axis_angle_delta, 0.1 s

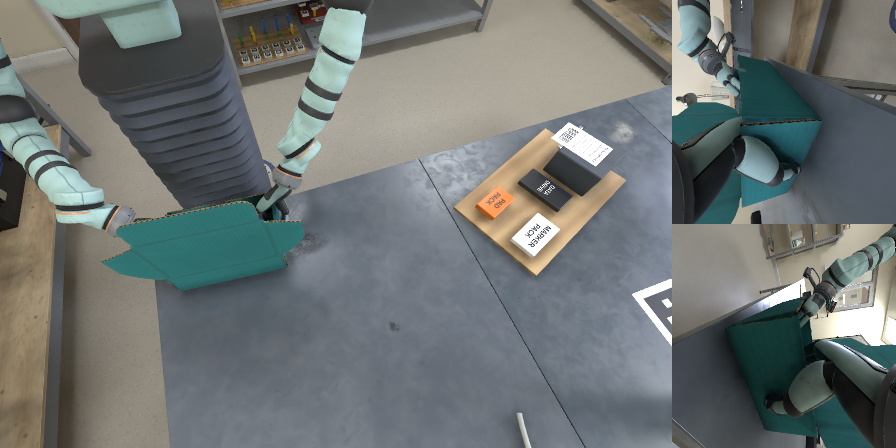R 473 -64 795, 54 13 -83, 1 99 16, 36, tips 13 19 104, 17 69 105, 3 65 105. L 477 154 778, 59 2 -81, -4 100 0, 6, tips 14 -28 104, 16 -45 106, 3 -49 103. Base. Camera 868 176 1483, -46 14 -88, 31 95 -2

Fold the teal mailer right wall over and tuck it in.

right position: 0.0 -0.1 -0.3; rotation: -0.96 -0.28 0.00 3.9; gripper: 2.1; thumb: 0.1 1.0 -0.2; index: 0.0 -0.7 -0.1; middle: 0.0 -0.4 -0.1
left position: 0.2 0.1 -0.6; rotation: -0.23 -0.97 -0.01 2.0; gripper: 0.0; thumb: 0.0 -1.8 -0.7; index: 0.1 1.4 -0.6; middle: 0.0 0.0 0.0
base: 0.0 0.0 0.0
